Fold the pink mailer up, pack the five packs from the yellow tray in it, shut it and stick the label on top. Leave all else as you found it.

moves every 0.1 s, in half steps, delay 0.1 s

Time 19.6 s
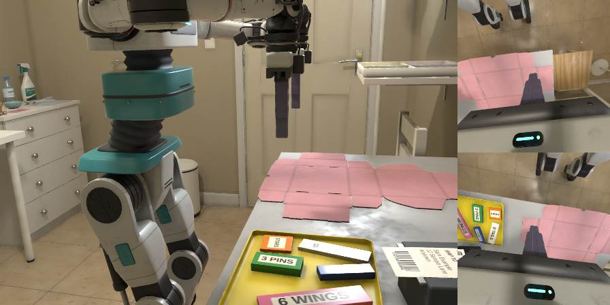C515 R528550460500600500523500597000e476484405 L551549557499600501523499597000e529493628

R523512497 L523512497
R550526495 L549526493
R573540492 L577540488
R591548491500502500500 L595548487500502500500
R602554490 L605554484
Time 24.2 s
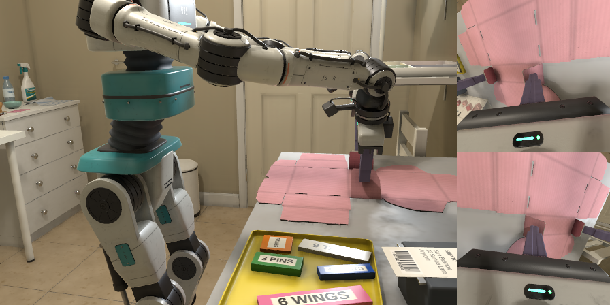C515 R578581476510591541522458588000e498507433 L590580522488591460523542588000e535510591

R505534524 L496534479
R502528516 L496528485
R499516506 L499516493
R499500502 L499502497
R501470498e501480487 L500470500
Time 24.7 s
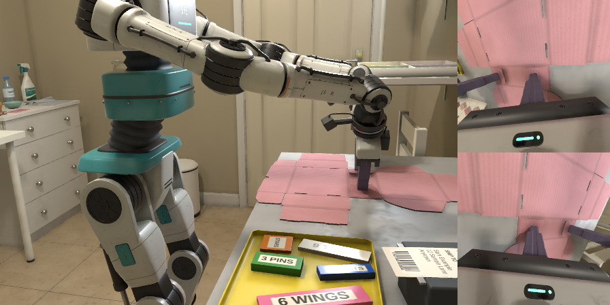C515 R579588482511590542522457587000e500511439 L588588516488590459523543587000e535512585

R501440494499500502500e501462477 L502440505
R494422473489500504500e499456471 L508422527511500496500
R479424452478500506500e496450463 L506422551522500494500
R454442441475500507500e478454445 L486440572524500495500
R423468441475500507500e460468430 L461470590524500495500
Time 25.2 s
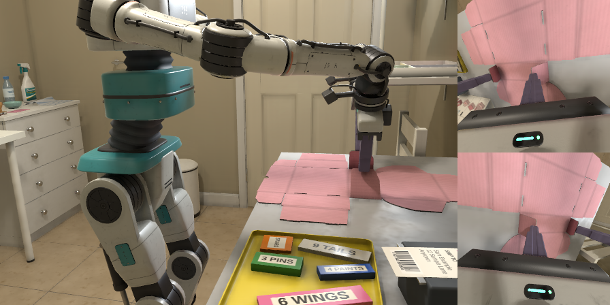C515 R578573476509594534523465591000e499501432 L589573522491594467524535591000e537505592

R405492452477500508500e450478430 L439494589524500495500
R397506466480500506500 L426506579521500496500
R393516480482500507500 L415516570519500497500
R392522488482500507500 L409522563518500499500
R393526491484498506500 L407528560518500499500
